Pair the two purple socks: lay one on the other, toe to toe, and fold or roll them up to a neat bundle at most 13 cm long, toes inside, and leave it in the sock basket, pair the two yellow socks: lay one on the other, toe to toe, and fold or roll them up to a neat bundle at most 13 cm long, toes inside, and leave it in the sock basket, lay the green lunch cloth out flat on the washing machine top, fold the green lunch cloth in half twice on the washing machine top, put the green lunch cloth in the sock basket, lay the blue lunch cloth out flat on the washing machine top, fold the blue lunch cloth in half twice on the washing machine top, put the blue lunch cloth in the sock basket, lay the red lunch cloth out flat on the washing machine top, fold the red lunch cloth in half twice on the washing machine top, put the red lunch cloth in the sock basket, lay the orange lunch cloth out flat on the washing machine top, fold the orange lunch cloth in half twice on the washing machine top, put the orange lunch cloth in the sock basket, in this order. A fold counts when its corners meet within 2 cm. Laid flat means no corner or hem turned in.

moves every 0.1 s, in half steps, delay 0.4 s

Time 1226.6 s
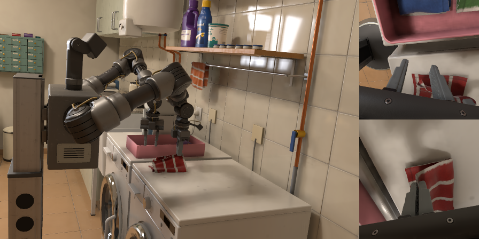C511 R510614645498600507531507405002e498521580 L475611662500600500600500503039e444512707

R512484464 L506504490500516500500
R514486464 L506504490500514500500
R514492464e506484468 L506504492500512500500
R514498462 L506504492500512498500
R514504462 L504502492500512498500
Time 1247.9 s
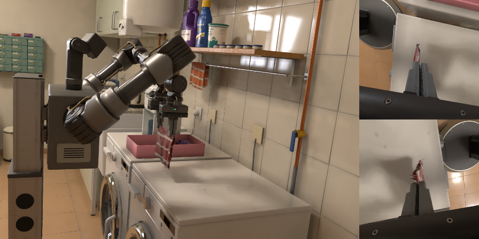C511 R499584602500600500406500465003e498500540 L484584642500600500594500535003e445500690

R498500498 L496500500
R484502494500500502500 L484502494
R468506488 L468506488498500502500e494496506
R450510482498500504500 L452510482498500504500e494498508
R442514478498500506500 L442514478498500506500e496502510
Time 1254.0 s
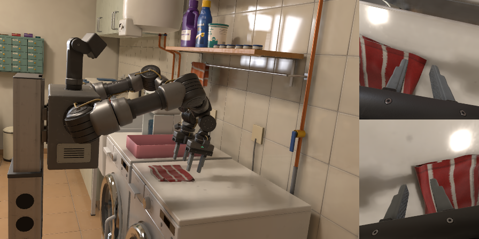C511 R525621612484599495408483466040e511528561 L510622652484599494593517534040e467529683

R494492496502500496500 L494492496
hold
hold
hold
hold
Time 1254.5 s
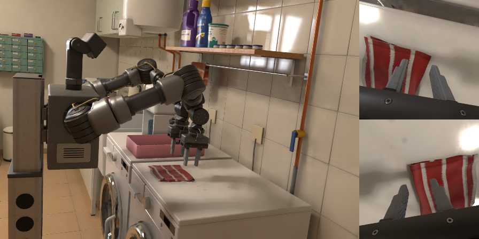C511 R522615610493600498406493465040e510523555 L507616650493600498594507534040e463523686

R490504500502500498500
R480508498502500494500
R468516496504500490500
R458522494506500486500
R452526494506500484500 L498498500
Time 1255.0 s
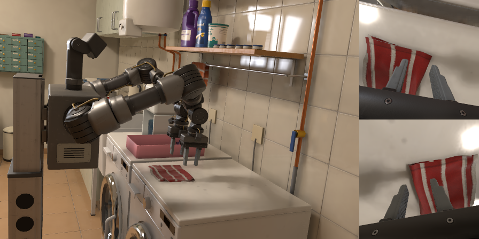C511 R522615610494600498406494465040e510523555 L507616650493600498594507534040e463523686

R452528494506500484500
R458528496504500488500
R468526496504500492500
R480522496
R490520496
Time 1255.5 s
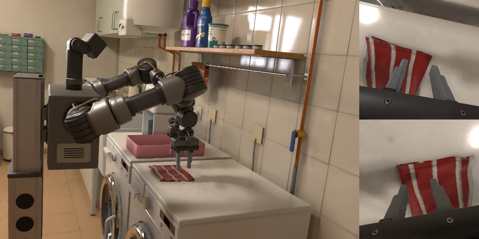C511 R512620609505600502406505465040e511524553 L507616650493600498594507534040e463523686

R494518498 L500500500
R496516500
R496512500
R498508500
R498506498e498498504
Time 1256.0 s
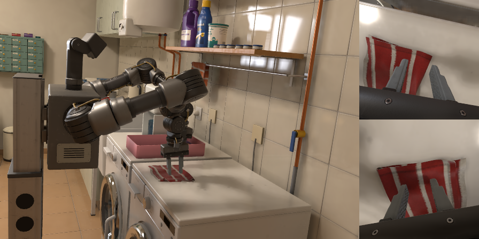C511 R506626608510599504407511466040e512527554 L507616650493600498594507534040e463523686

R500506500
R500504500
R500504500
hold
hold
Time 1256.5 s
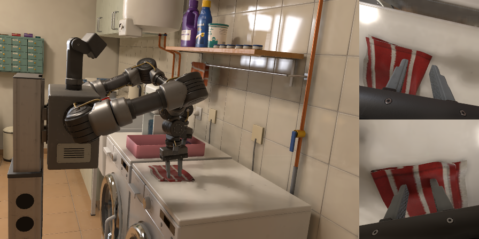C511 R505629608510599504407511466040e513528555 L507616650493600498594507534040e463523686

R498500498
R496500498
R492498498
R490498496
R492500496
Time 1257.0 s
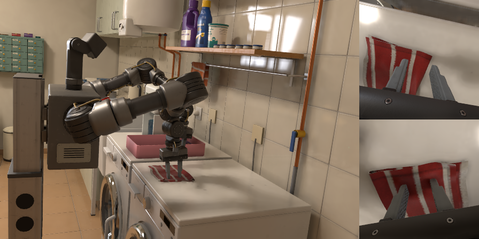C511 R505630608510599504407511466040e513529555 L507616650493600498594507534040e463523686

R494500498
hold
R498500500
hold
hold
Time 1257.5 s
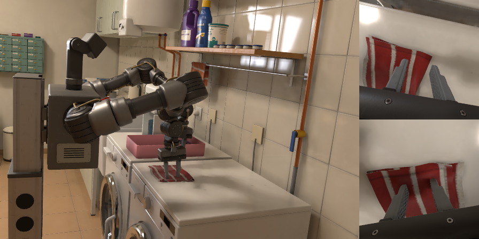C511 R504630608510599504407511466040e513528555 L506616650493600498594507534040e463523686

R500492500
R500486500
R502480500
R504478502498500500496
R510478502498500504500
R514482502496500510494
R524486502494500518500
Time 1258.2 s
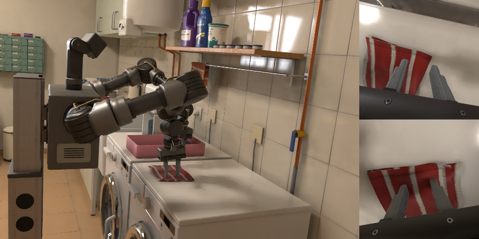C511 R503628608510599504407511466040e512527554 L507616650493600498594507534040e463523686

R530486504492500522495
R536488504490500524500
R538490506490500524496
R536492508492500520500
R532496508496500514500
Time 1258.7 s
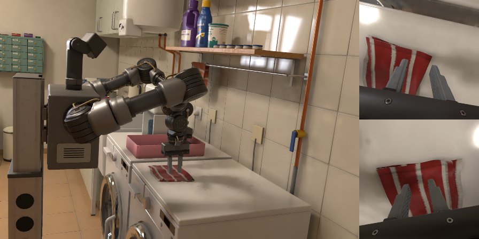C511 R507623608501600501406501465026e512526553 L506616650493600498594507534040e463523686

R528500508
R524504506
R522508508500500500500
R520512508
R514512506
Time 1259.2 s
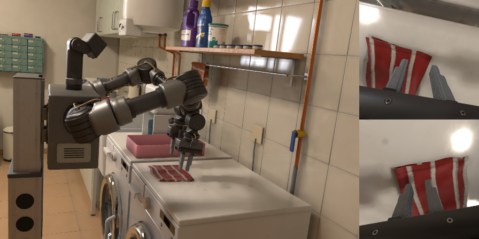C511 R516621610484599495408483466022e512528557 L507616651493600498594507534040e463523686

R510508504
hold
hold
hold
R498504498
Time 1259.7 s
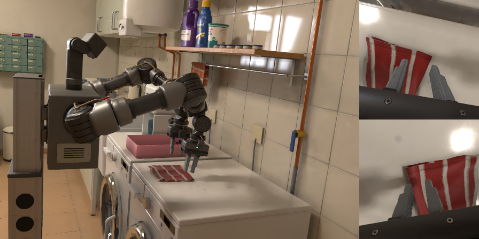C511 R521624611484598494408483466022e512531560 L507616651493600498594507534040e463523686

R496508494
R492510492e500498496
R490510492
R490510494
R492510494
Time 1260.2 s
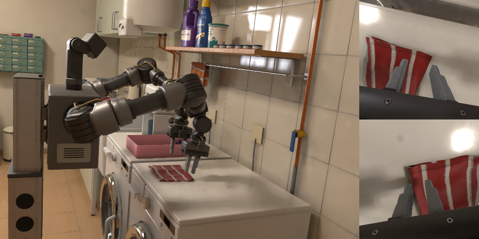C511 R521625611484599494408483466022e512531560 L507616650493600498594507534040e463523686

R494510496
R494508496
R494508498
R496508498
R496508498
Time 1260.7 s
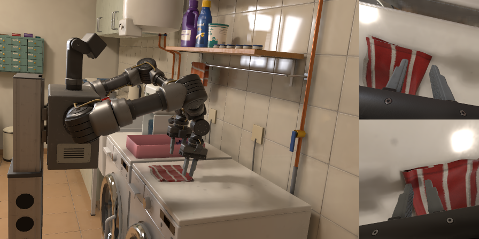C511 R519627610484599494408483466022e513531559 L506616650493600498594507534040e463523686

R496508498
R498506500
R498504500
hold
hold
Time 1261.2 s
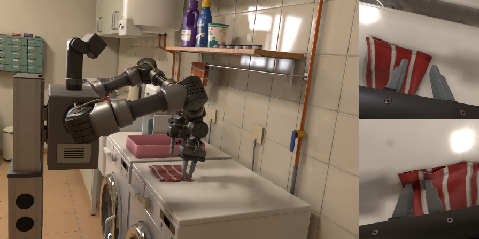C511 R518629609484599494408483466022e513533558 L507616650493600498594507534040e463523686

R500500500
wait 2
R500502500500500496500
R500502500502500490500
R500502500504500486500
R498504500506500486508
R494502498506500490500
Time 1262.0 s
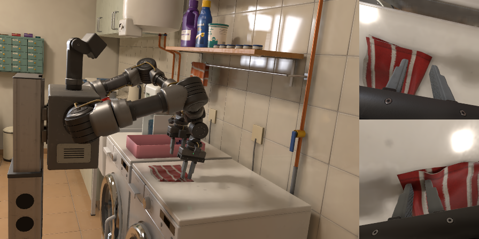C511 R518630609485599494407484466022e514533558 L507616650493600498594507534040e463523686

R492502498504500494516
R492502496502500496500
R492502496500500496508
R490500496
R490500496500500498508
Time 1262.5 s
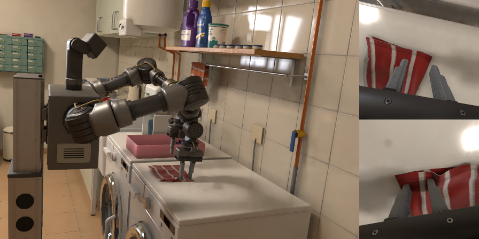C511 R517630609494600498406494466038e514532555 L506616650493600498594507534040e463523686

R490500496
R490500496500500500508
R490500496500500500500
R490500498500500500507
R490500498
